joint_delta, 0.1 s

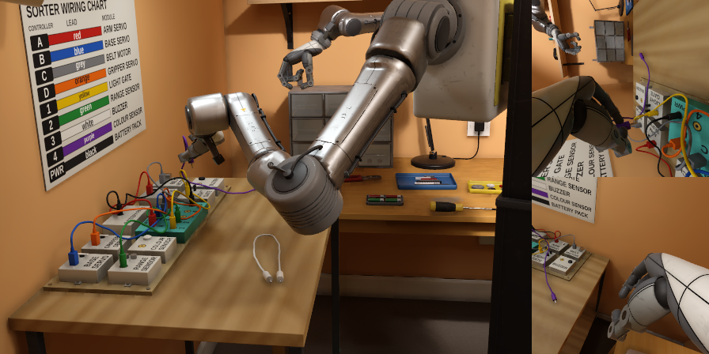R joints 47 77 -48 123 75 -49 46, 601 -247 243, -12 32 -94, 94 34 0, 10, tips 17 32 122, 18 69 123, 7 47 80, -11 44 71. L joints 8 51 -14 128 62 -47 -69, 597 269 162, 79 -5 -61, 3 100 -4, 0, tips 18 -40 122, 19 -61 123, 7 -48 68, -11 -47 60. Torso joints 761. Base. Camera -345 1419 545, 52 -81 -28, -85 -53 -4

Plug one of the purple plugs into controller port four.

R501499500499500499500500t500500500i500500500m500500500r500500500 L460498482446540589376501t503471484i506526482m500500500r500501500 B500500500
